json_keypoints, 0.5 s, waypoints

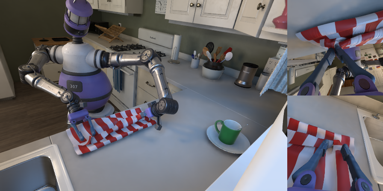R 592 294 943, 60 65 -47, 73 -68 0, 36. L 394 527 958, -53 -53 -67, 71 -71 0, 2. Camera 1100 587 1471, -87 -9 -49, -14 99 7
{"right": {"points": [520.3, 216.2, 1000.3, 571.4, 312.8, 943.4, 612.5, 274.9, 943.3]}, "left": {"points": [457.4, 590.6, 1038.2, 402.1, 519.7, 958.0, 386.7, 535.1, 957.9]}}

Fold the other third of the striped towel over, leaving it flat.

{"right": {"points": [520.3, 216.2, 1000.3, 578.7, 306.0, 943.4, 605.1, 281.7, 943.4]}, "left": {"points": [457.5, 590.5, 1038.2, 401.7, 520.2, 958.0, 387.3, 534.6, 957.9]}}
